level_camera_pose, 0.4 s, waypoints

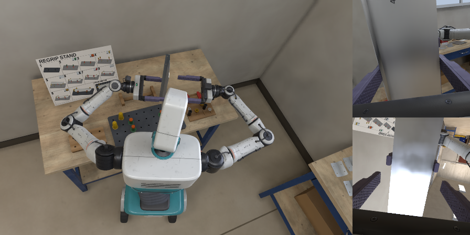R 168 979 723, -100 0 0, 0 0 -100, 128. L 96 1006 723, 100 0 1, 1 0 -100, 111. Base. Camera 1328, 13 87 48, 99 -15 0
R542745431400500500500500400128 L524752431600500501501500400111 B500500500

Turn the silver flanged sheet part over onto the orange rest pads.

R521743431400499500500500400128 L524751431600500501501500400101
